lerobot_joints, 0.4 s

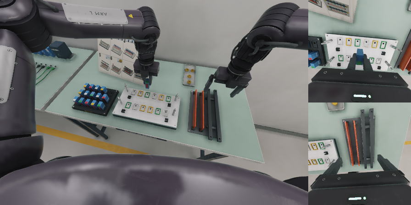R joints 137 48 -136 109 -72 25 152, 464 -275 202, 0 0 -100, -17 -99 0, 110. L joints 114 15 -116 84 -73 25 148, 531 67 171, 0 1 -100, -16 -99 -1, 19. Torso joints 756. Base. Camera 127 4 603, 54 4 -84, 7 -100 0
{"right_j1.pos": 136.9, "right_j2.pos": 48.3, "right_j3.pos": -136.2, "right_j4.pos": 109.3, "right_j5.pos": -72.3, "right_j6.pos": 24.6, "right_j7.pos": 152.4, "right_grip.pos": 100, "left_j1.pos": 114.1, "left_j2.pos": 15.0, "left_j3.pos": -116.4, "left_j4.pos": 84.1, "left_j5.pos": -72.9, "left_j6.pos": 24.8, "left_j7.pos": 148.3, "left_grip.pos": 17, "t1.pos": 755.6, "forward.pos": 0.0, "left.pos": 0.0, "turn_left.pos": 0.0}

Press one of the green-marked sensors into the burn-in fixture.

{"right_j1.pos": 136.7, "right_j2.pos": 48.3, "right_j3.pos": -136.2, "right_j4.pos": 109.4, "right_j5.pos": -72.2, "right_j6.pos": 24.5, "right_j7.pos": 152.4, "right_grip.pos": 100, "left_j1.pos": 111.3, "left_j2.pos": 0.7, "left_j3.pos": -114.0, "left_j4.pos": 73.4, "left_j5.pos": -73.3, "left_j6.pos": 26.8, "left_j7.pos": 153.0, "left_grip.pos": 0, "t1.pos": 756.8, "forward.pos": 0.0, "left.pos": 0.0, "turn_left.pos": 0.0}
